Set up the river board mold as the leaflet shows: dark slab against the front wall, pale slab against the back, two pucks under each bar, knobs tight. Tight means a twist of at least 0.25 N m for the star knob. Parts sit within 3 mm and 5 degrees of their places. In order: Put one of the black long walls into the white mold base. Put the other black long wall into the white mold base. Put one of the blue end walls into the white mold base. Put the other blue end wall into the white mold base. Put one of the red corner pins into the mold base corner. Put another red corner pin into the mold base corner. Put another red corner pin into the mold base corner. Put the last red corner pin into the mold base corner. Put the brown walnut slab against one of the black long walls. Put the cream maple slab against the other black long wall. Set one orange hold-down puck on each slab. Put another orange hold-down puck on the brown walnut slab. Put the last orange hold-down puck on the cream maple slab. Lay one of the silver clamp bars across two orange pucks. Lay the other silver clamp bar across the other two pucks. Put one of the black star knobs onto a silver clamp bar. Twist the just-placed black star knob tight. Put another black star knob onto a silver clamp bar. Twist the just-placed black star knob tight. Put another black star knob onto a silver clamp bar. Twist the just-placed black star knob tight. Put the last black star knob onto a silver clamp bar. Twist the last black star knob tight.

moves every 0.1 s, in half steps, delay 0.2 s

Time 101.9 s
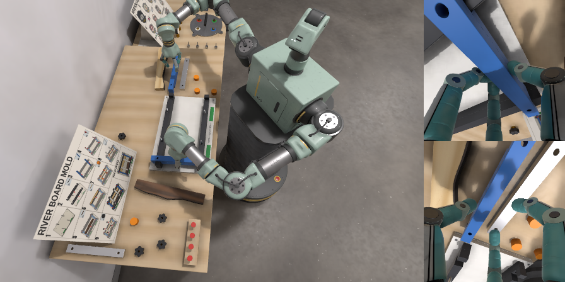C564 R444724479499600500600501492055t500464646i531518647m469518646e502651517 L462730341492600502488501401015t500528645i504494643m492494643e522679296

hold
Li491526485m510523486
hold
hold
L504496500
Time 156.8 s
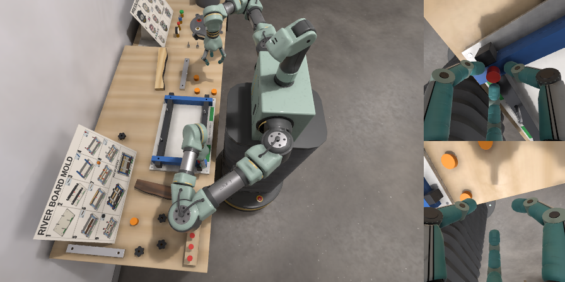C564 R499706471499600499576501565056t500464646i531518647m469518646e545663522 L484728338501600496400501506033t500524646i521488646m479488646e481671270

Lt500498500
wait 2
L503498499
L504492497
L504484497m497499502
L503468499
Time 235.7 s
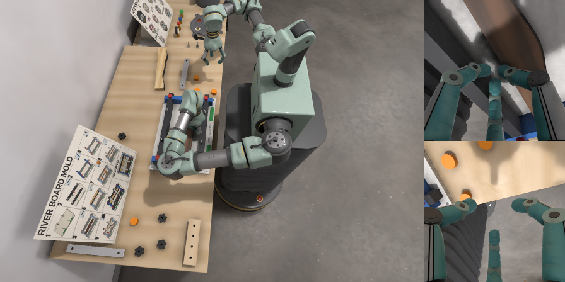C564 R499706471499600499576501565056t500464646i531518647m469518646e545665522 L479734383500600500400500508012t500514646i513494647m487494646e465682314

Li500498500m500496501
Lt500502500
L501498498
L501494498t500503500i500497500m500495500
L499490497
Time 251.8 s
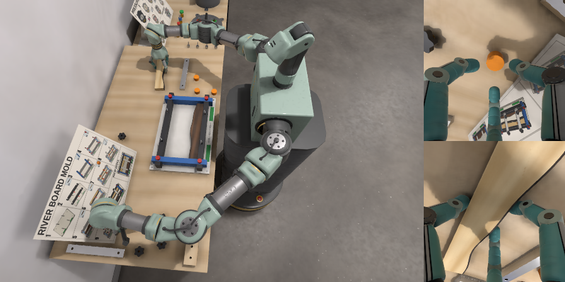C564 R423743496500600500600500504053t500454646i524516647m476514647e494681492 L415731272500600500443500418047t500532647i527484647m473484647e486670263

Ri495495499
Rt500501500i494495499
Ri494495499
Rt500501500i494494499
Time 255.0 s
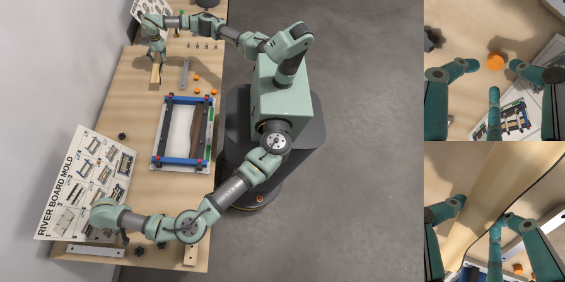C564 R423728496500600500600500504031t500451646i498508644m489508642e495673495 L415731272500600500443500418047t500532647i527484647m473484647e486670263

R512420468
R518436449i476472470
R527460428499502502500
R533480413e503512504
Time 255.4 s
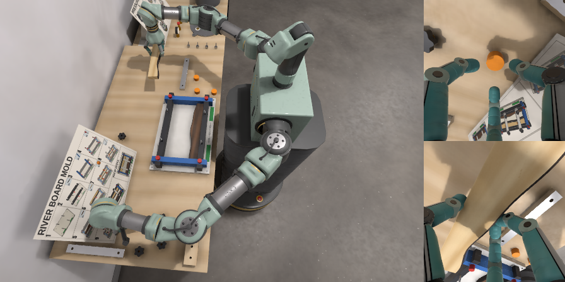C564 R424714493499600500600501504031t500451646i498508644m489508642e495665496 L415731272500600500443500418047t500532647i527484647m473484647e486670263

R537492404
R539498401500502500500e497514496
R537496400
R535496401499504502500
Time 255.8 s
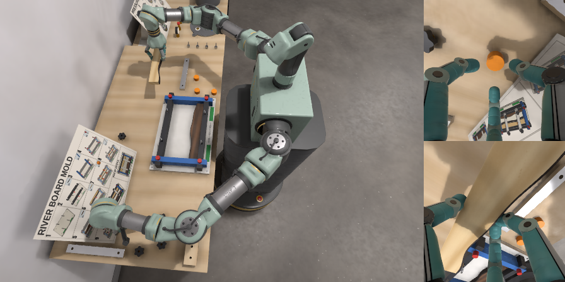C564 R429711479499600500600501503031t500451646i498508644m489508642e497665498 L415732272500600500443500418047t500532647i527484647m473484647e486671263

R533498400
R532498401499504502500t500538488i477471470
R533496400
R533498400
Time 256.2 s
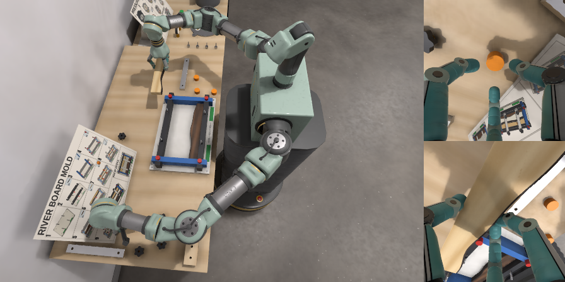C564 R434711464498600500600502502031t500451646i498508644m489508642e496667497 L415731272500600500443500418047t500532647i527484647m473484647e486670263

R536498399499502502500e469504465
R535494403
R537492404499504502500
R535492403
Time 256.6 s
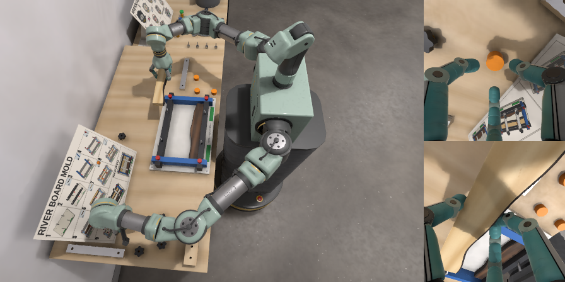C564 R439711445497600500600503500031t500451646i499508644m489508642e492669492 L415731272500600500443500418047t500532647i527484647m473484647e486670263

R535494403i478470471
R537498404500502500500e464496449
R537498404499502502500
R538496403499504502500
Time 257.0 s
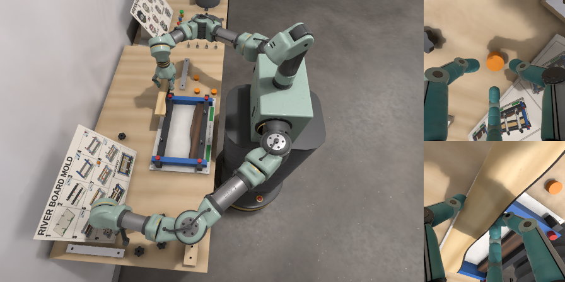C564 R445711429497600500600503498031t500451646i499507644m489508642e487669486 L415731272500600500443500418047t500532647i527484647m473484647e486671263

R537496400
R538498398e461502425
R537500400499502502500
R538500403499502502500
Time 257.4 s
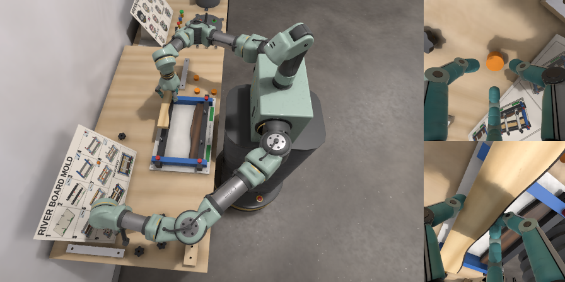C564 R451711412496600500600504497031t500451646i499507644m489508642e481669477 L415731272500600500443500418047t500532647i527484647m473484647e486671263

R538500407499504502500
R537502413i479470472
R530508426e480504435
R523520444e487504452
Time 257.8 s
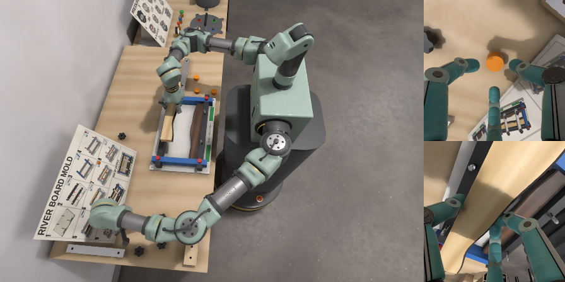C564 R456711396495600500600505495031t500451646i499507644m489508642e475669464 L415732272500600500443500418047t500532647i527484647m473484647e486671263

R513532464
R508542481
R502542492
R501538498
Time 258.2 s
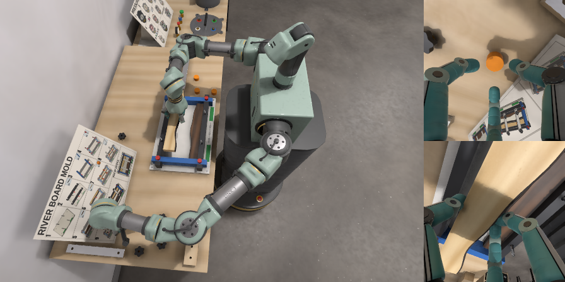C564 R460715386495600500600505495030t500451646i499507644m489508642e472670455 L415731272500600500443500418047t500532647i527484647m473484647e486670263

R503530499
R504522500
R504512500i480470473
hold
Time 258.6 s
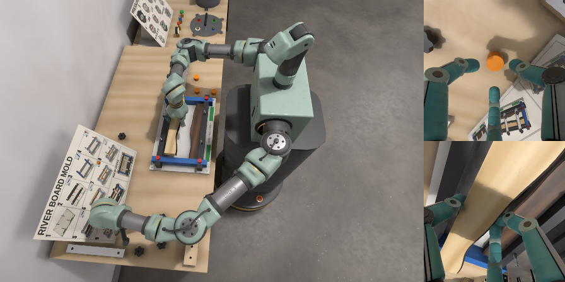C564 R459722385496600500600504495030t500451646i499507644m489508642e472675454 L415732272500600500443500418047t500532647i527484647m473484647e486670263

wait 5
Ri481469474
R501498503
hold
hold
R503496504
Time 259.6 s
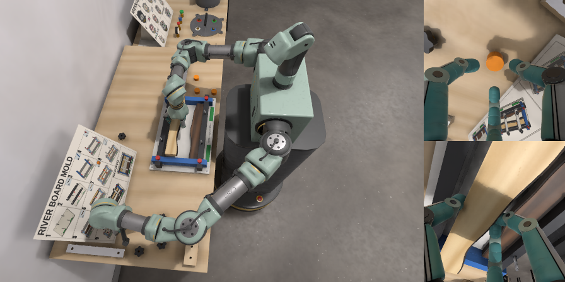C564 R460724385495600500600505495030t500451646i499507644m490508641e473676454 L415731272500600500443500418047t500532647i527484647m473484647e486670263

hold
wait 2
R504498502500502500500
R504500502
R505504503499502497500
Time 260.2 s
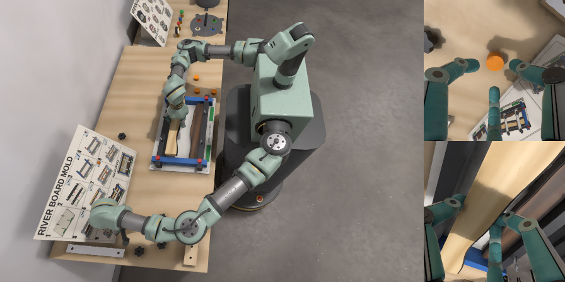C564 R459724386495600500600505495030t500451646i499507644m490508641e473677454 L415731272500600500443500418047t500532647i527484647m473484647e486670263

R506508501500500496500i482469475
R506508501
R507508499500500496500
R506504501
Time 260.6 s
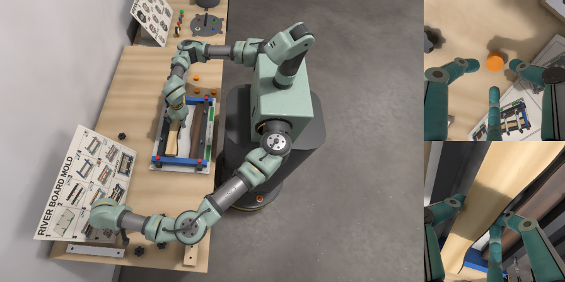C564 R460725386497600500600503494030t500451646i500507645m490508641e473677454 L415731272500600500443500418047t500532647i527484647m473484647e486670263

R506504501499500497500
hold
hold
hold
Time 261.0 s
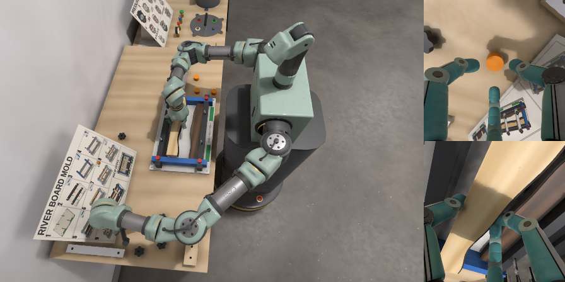C564 R461727385499600500600501494030t500451646i500507645m490508641e473679454 L415731272500600500443500418047t500532647i527484647m473484647e486670263

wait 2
Ri483468475
hold
R503498504
R503500504
R504504505
R504504505
R503506504
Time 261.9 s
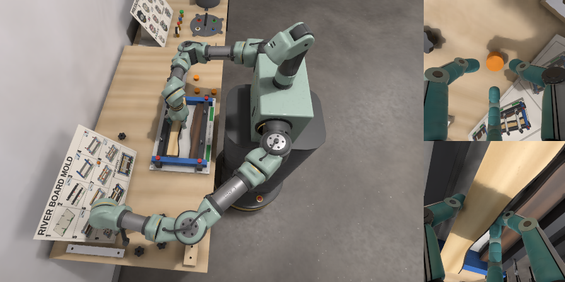C564 R461727386499600500600501494030t500450646i500507645m490507641e473679454 L415731272500600500443500418047t500532647i527484647m473484647e486670263

R501506503
R502506501
R504506502
Ri484468476m524485480
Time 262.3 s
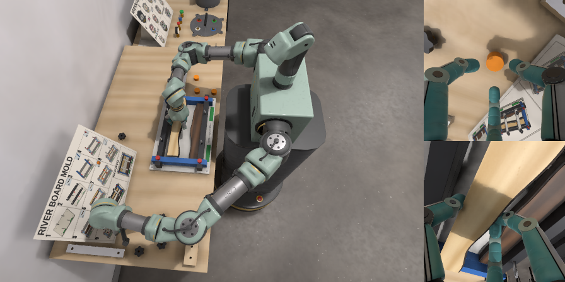C564 R461728386499600500600501494030t500450646i500507645m490507641e474680454 L415731272500600500443500418047t500532647i527484647m473484647e486670263

hold
R504498502
hold
hold
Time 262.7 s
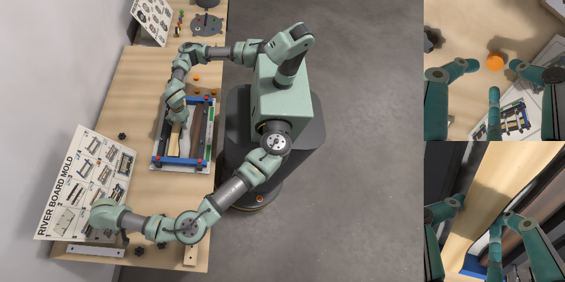C564 R461730386499600500600501494030t500450646i500507645m491507641e474681454 L415731272500600500443500418047t500532647i527484647m473484647e486670263

hold
R502496501
R502498501500502500500
R502500501
R502504501
R504506502
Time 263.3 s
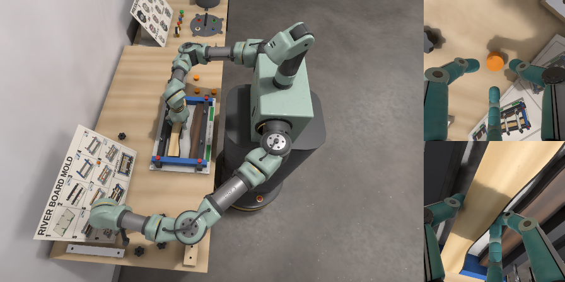C564 R461730386500600500600500494029t500450646i500507645m491507641e474681454 L415731272500600500443500418047t500532647i527484647m473484647e486670263

R504508502
R503508504
R501510503
R501510503
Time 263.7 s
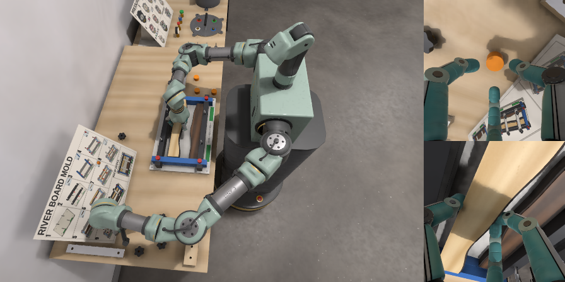C564 R461732386500600500600500493029t500450646i500507645m491507641e474682454 L415731272500600500443500418047t500532647i527484647m473484647e486670263

R502512501
R502512501
R503512499
R504510500
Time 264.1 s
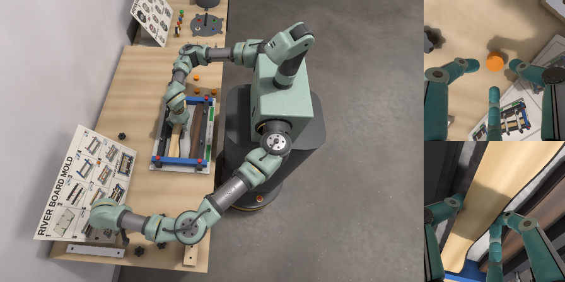C564 R461734386500600500600500493029t500450646i501506645m491507641e474683454 L415731272500600500443500418047t500532647i527484647m473484647e486670263

R504510500
R504510502
R504508502
R503508504
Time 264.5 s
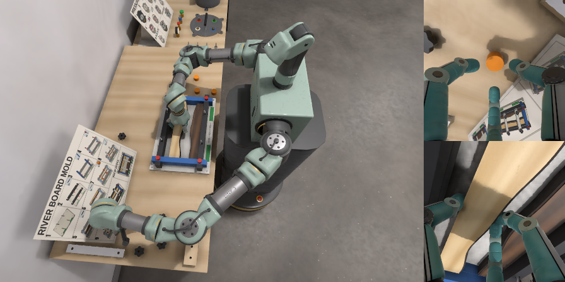C564 R461737385500600500600500493029t500450646i501506645m491507641e475685454 L415731272500600500443500418047t500532647i527484647m473484647e486670263

R503506504i484468476
R503504504
R504502502
hold
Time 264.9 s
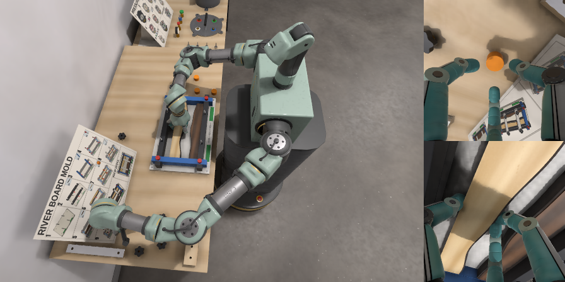C564 R461739386500600500600500493029t500450646i501506645m491507641e475686454 L415731272500600500443500418047t500532647i527484647m473484647e486670263

hold
Rt499521497i488484489m512492492
Rt500501500i499500500m500500501
Rt500499500i501501500m499501500
Rt500498500i502501500m498501500
Rt500497500i503501499m498501499
Rt500494500i512504500m488506502
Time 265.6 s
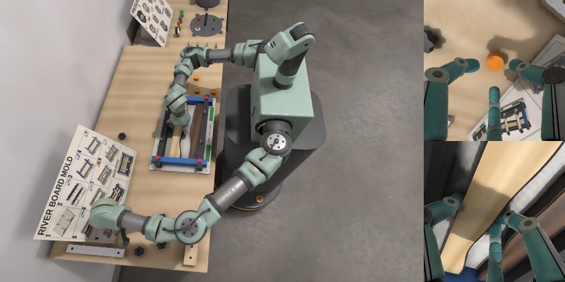C564 R461739386499600500600501493032t500448646i502508646m490508642e475687454 L415731272500600500443500418047t500532647i527484647m473484647e486670263

Rt500485500i530513499m473514504
Rt500484500i538517500m469517504
Rt500491500i533516501m476513502
Rt500498500i519509500m486507500
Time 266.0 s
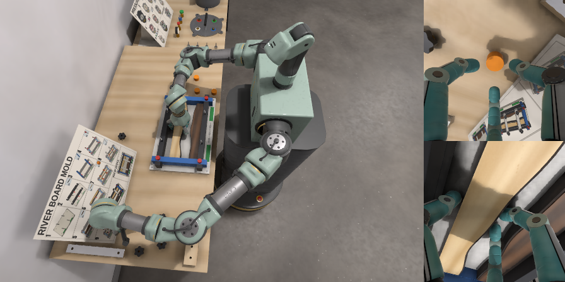C564 R461739386500600500600500493046t500442646i510510646m483512643e475687454 L415732272500600500443500418047t500532647i527484647m473484647e486670263

R501498503i509504500
Rm497501500
hold
hold
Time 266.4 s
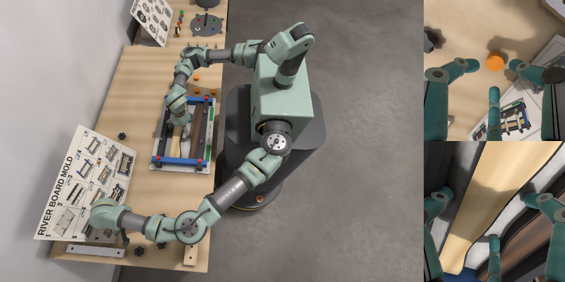C564 R461739386500600500600500493101t500431647i546527646m454527646e475687454 L415731272500600500443500418047t500532647i527484647m473484647e486670263

R501494503
R501490503t500498499
R501480503t500497499
R502474501t500496499
R502466501t500495500
R502460501t500495500
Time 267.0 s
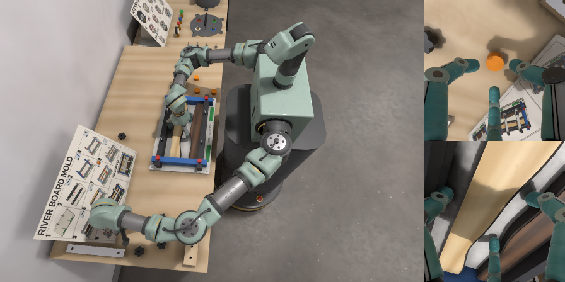C564 R461738386500600500600500493103t500431646i547528646m453527646e475686454 L415731272500600500443500418047t500532647i527484647m473484647e486670263

R501454503t500495500
R501452503t500494499
R499460502500502504500t500488498i505502500m495503500
R494472499500504513500
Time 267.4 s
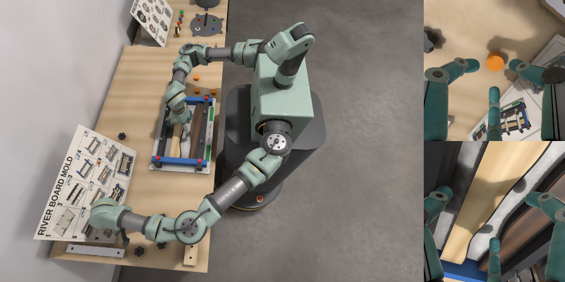C564 R461732386500600500600500493104t500430647i547528646m453527646e474682454 L415731272500600500443500418047t500532647i527484647m473484647e486670263

R489486499502506522500t500487497i508505500m491505500
R489496499502506526500t500498500e496480495
R491500500504508527500t500498501i509505500m491505500e495472497
R493502501504508527500t500501501e494466494
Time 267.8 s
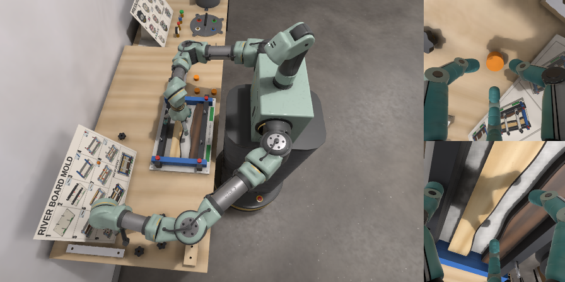C564 R460727386496600500600504492117t500420646i552529646m449530647e473679454 L415731272500600500443500418047t500532647i527484647m473484647e486670263

R493502501504508527500t500500501i508505500m492505500e493466492
R491502500504506527500i506504500e493464492
R492502498502506526500i507504500m493504500e493468487
R492502498502506522500
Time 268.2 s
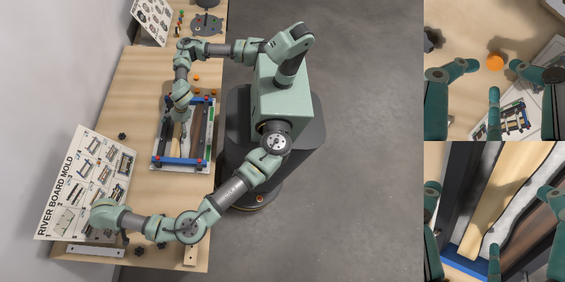C564 R458728385479598503597521487135t500418646i562536647m438536647e472673454 L415731272500600500443500418047t500532647i527484647m473484647e486670263

R494502499501506519500i504502500m496502500e496478486
R496502500501504514500m498501500
Re498482492
hold
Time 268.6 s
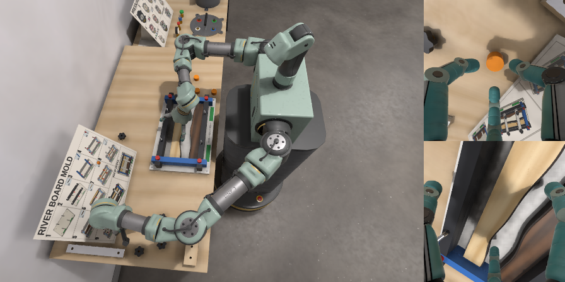C564 R456729385466594506593534484142t500417647i570540647m430540647e471669451 L415732272500600500443500418047t500532647i527484647m473484647e486671263

hold
hold
hold
hold
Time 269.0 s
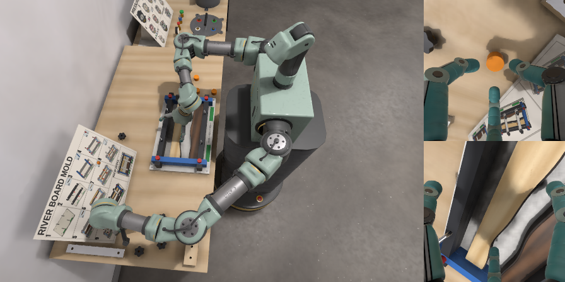C564 R455729385463593507591538484142t500417647i571541647m429541647e471666450 L415732272500600500443500418047t500532647i527484647m473484647e486670263

R504500502
R505502503e500498496
R505506503
R504508502e499490493
R504512502
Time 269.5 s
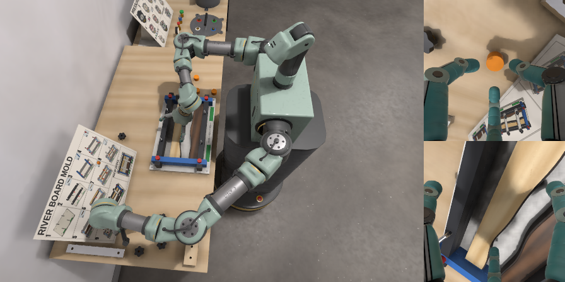C564 R455729385463593507591538484142t500417647i571541647m429541647e471666450 L415731272500600500443500418047t500532647i527484647m473484647e486670263

R502512501e498490495
R504514502
R504514502e498492495
R503510504
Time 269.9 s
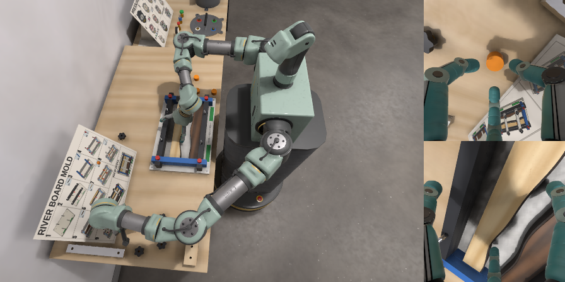C564 R455731385463593507591538484142t500418647i571541647m429541647e471665450 L415731272500600500443500418047t500532647i527484647m473484647e486670263

R501508503
R496504503
R494502503
R491500504
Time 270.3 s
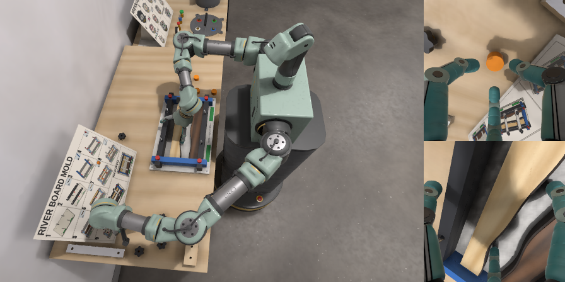C564 R455734385463593506591538484142t500418647i571541647m429541647e471664449 L415731272500600500443500418047t500532647i527484647m473484647e486671263

R489498503
R489498503
R487498502
R487498502
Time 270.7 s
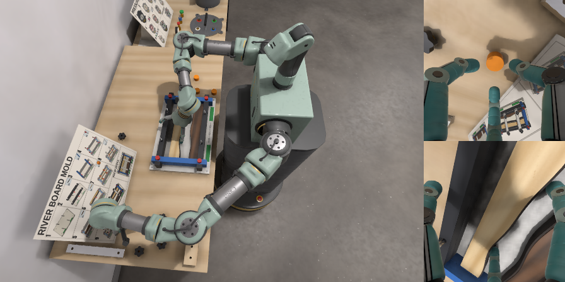C564 R454734385463593507591538484142t500418647i571541647m429541646e471664450 L415731272500600500443500418047t500532647i527484647m473484647e486671263

R486496501
R487496502
R486496504
R486498504
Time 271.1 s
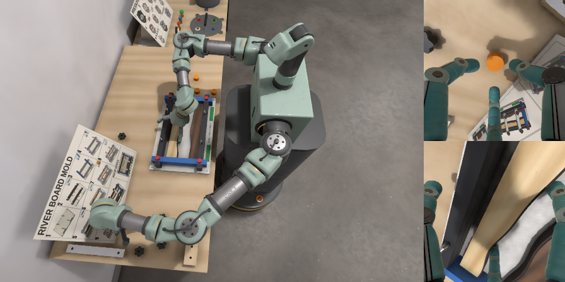C564 R451734385463593507591537484142t500418647i571541646m429541646e471664450 L415731272500600500443500418047t500532647i527484647m473484647e486671263

R486498504
R487498502
R489498503
R494498503
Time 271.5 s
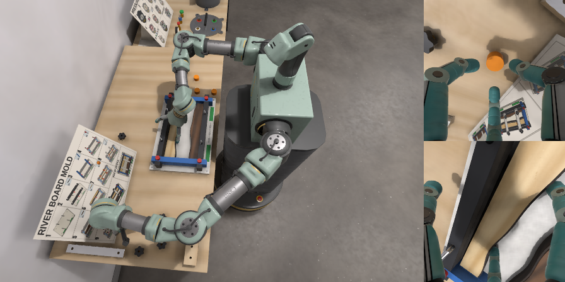C564 R449734386463593507591538484142t500418647i571541646m429541646e471664450 L415731272500600500443500418047t500532647i527484647m473484647e486671263

R496498503
R498498504
R498498504
R496498503
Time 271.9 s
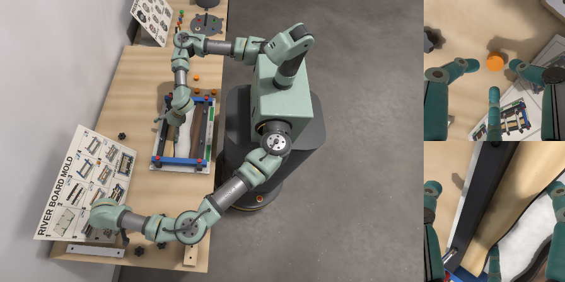C564 R447734386463593507591538484142t500418647i571541646m429541646e471664451 L415731272500600500443500418047t500532647i527484647m473484647e486671263

R496496503
R495496502
hold
R495496502m500498501
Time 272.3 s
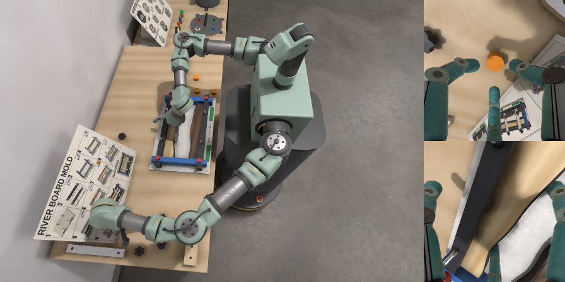C564 R446734386463593506591537484142t500418647i571541646m429542646e471664451 L415731272500600500443500418047t500532647i527484647m473484647e486671263

R497496501m500497501
Rm500496501
hold
Rm500495501
Ri500498501m500494501
hold
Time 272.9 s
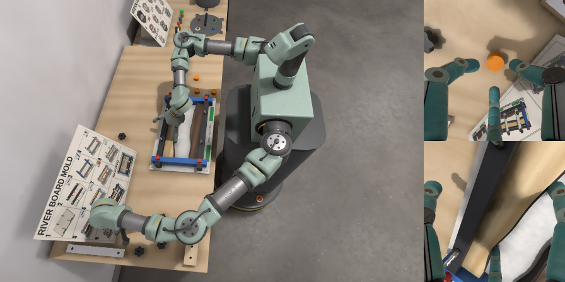C564 R446734386463593506591537484142t500417647i571542646m429543646e471664451 L415731272500600500443500418047t500532647i527484647m473484647e486671263

R502496501i500497501m500494501
R507492499t500502500i498497501m501495501
R510482498t500501500i499497500
R510472498t500502500i499498500m501497500
R509456500t500506502i492495503m508494503
R508442502499500502500t500514504i482490505m518489505
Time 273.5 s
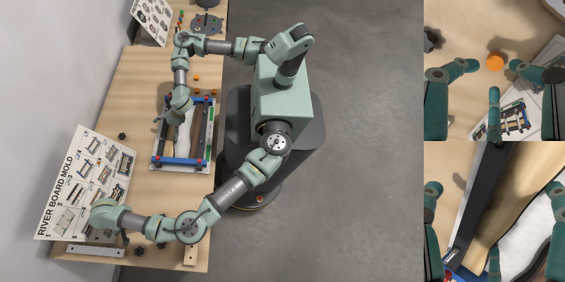C564 R446733386463593506591537484142t500419647i570540647m430541647e471664451 L415732272500600500443500418047t500532647i527484647m473484647e486671263

R505428503t500525505i467482505m533481505
R506420506t500527502i465481501m535481501
R509418514t500492496i512507495m488507495
R518422525499500497500t500486496i515508496m486508496
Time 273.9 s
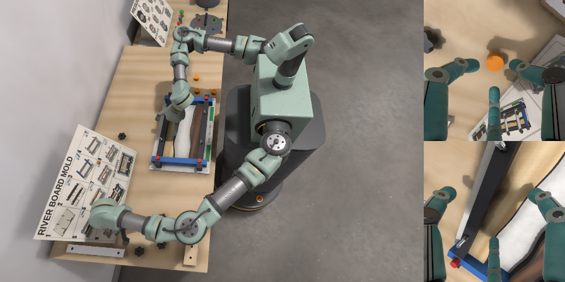C564 R447723386462592506591538484094t500439652i546526652m454526652e471658451 L415731272500600500443500418047t500532647i527484647m473484647e486671263

R536442547499498493500t500500496i509505495m490506495
R551462566499498488500t500502498i506503497m495503497
R566484580499496484500t500516499i487493499m514492499
R574496587498496483500t500502499i500500499m500500499
